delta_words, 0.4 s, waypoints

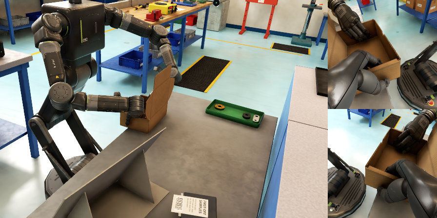R -120 747 1267, -36 91 18, 38 -3 93, 5, tips 13 39 122, 20 60 125, 4 60 124, -12 64 121, -27 60 109. L -32 748 1475, -41 90 15, 41 3 91, 5, tips 17 -36 123, 24 -54 125, 4 -57 122, -12 -54 121, -28 -87 110. Base. Camera 776, 4 46 89, 100 -8 0

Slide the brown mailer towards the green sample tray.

R left 6 down 11 away 1 tipaway 3 tipleft 7 close 5t504510497i500492498m501497500r500499500l500500500 L left 1 down 4 away 2 ccw 1 tipleft 1 close 5t500475489i495520490m500500500r501503499l500499500 B500500500
